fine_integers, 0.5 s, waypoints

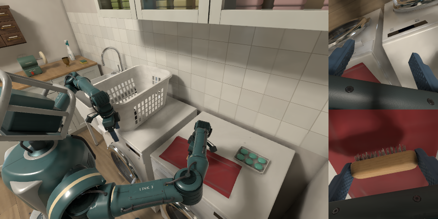R 556 -260 895, -4 17 -98, -98 -20 0, 94. L 312 47 1045, 8 -6 -100, 58 81 0, 86. Camera 70 -585 1614, 55 59 -58, 69 -72 -7
55642,-25997,89506,-23456,19095,2088,9431,31150,4680,104476,9280,29028,-436,8577

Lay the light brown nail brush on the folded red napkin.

55712,-26281,88900,-21121,17369,6043,8877,31141,4714,104448,9276,29029,-432,8577
